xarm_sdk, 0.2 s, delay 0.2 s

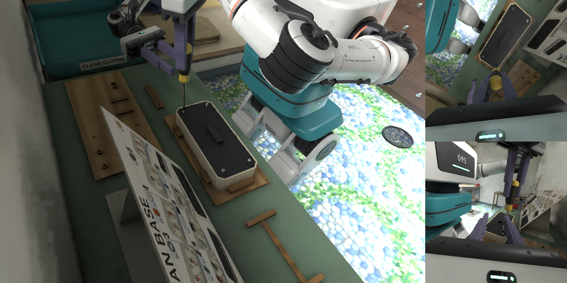R 352 -123 145, -25 97 -7, 97 25 0, 44. L 375 -46 212, 0 0 -100, 79 61 0, 29. Base. Camera 672 467 583, -42 -52 -74, -83 55 9
right.set_servo_cartesian([352.0, -123.2, 144.8, -179.8, -85.9, 104.4])
right.set_gripper_position(294)
left.set_servo_cartesian([374.5, -45.9, 212.4, 179.8, 0.2, 127.8])
left.set_gripper_position(191)
base.move(0.0, 0.0, 0.0)

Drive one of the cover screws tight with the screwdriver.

right.set_servo_cartesian([352.6, -123.3, 144.5, -179.8, -86.0, 104.3])
right.set_gripper_position(291)
left.set_servo_cartesian([374.5, -45.9, 213.4, 179.6, 0.2, 129.6])
left.set_gripper_position(2)
base.move(0.0, 0.1, 0.0)
